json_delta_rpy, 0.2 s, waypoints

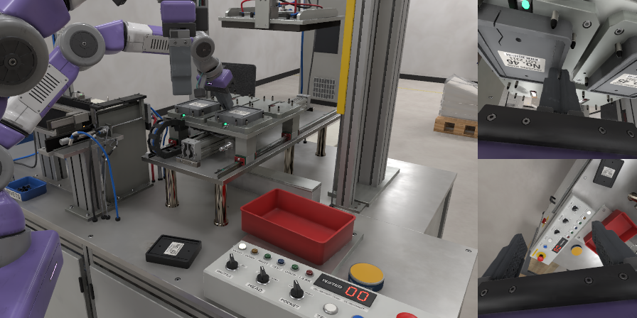R 429 3 505, 0 0 -100, 0 100 0, 94. L 582 531 326, 39 39 -83, -71 71 0, 4. Camera 406 -690 641, 16 91 -37, 99 -17 0

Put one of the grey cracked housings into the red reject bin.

{"right": {"position": {"x": -0.1, "y": 0.0, "z": 0.0}}, "left": {"position": {"x": 0.7, "y": 0.7, "z": 15.0}, "rotation": {"roll": 0.1, "pitch": 0.0, "yaw": -0.1}, "grip": 0.00}}
